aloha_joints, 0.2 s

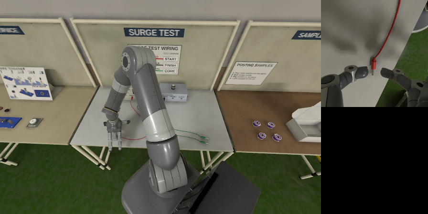R joints 29 47 31 117 -49 25 -119, 543 12 47, 7 12 -99, -81 59 2, 26, tips 0 -26 158, 30 124 157, 0 24 160, -30 125 157. Torso joints 880. Base. Head -45 50. Camera -5 102 895, 46 -45 -77, -71 -71 0
[0.508, 0.828, 0.532, 2.046, -0.847, 0.440, -2.071, 0.17, 0.000, -0.026, 0.158, 0.030, 0.124, 0.157, 0.000, 0.024, 0.160, -0.030, 0.125, 0.157, 0.880, 0.000, 0.000, 0.000, -0.785, 0.872]

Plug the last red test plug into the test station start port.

[0.482, 0.854, 0.506, 2.032, -0.849, 0.416, -2.033, 0.17, 0.000, -0.026, 0.159, 0.030, 0.124, 0.158, 0.000, 0.024, 0.160, -0.030, 0.124, 0.157, 0.880, 0.000, 0.000, 0.000, -0.784, 0.872]
